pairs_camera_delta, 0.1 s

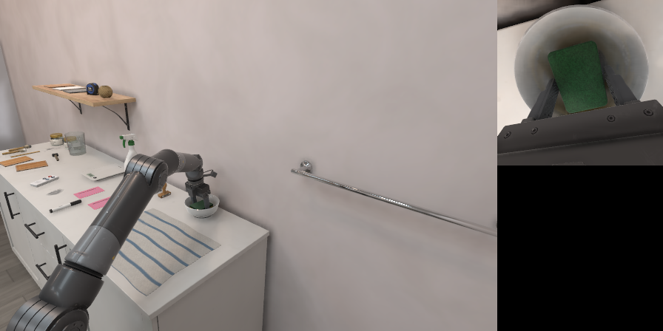R -217 184 1390, 9 87 48, 79 23 -57, 72. Camera 721, 3 -93 -36

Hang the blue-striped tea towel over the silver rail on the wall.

position x=+0 y=-14 z=-6
